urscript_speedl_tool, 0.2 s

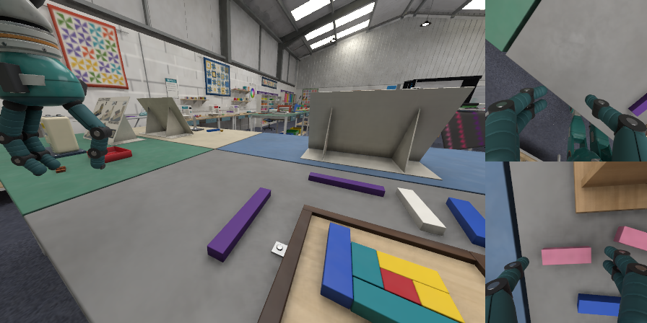R 584 171 279, 14 99 -8, -52 0 -86, 114, tips 0 -66 146, 12 66 147, -12 65 147. L -280 87 248, 0 100 0, 99 0 15, 57, tips 0 38 145, 12 -36 147, -12 -37 147. Base. Camera 219, 0 33 94, 100 0 0

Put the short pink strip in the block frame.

speedl(in_tool([-0.004, 0.000, 0.023, 0.00, 0.00, 0.00]), a=5) # right
rq_move(23) # right
set_thumb([0.000, 0.000, 0.000]) # right
set_index([0.000, 0.000, 0.000]) # right
set_middle([0.000, 0.000, 0.000]) # right
speedl(in_tool([0.000, 0.000, 0.000, 0.00, 0.00, 0.00]), a=5) # left
rq_move(138) # left
set_thumb([0.000, 0.000, 0.000]) # left
set_index([0.000, 0.000, 0.000]) # left
set_middle([0.000, 0.000, 0.000]) # left
set_base([0.000, 0.000, 0.00])
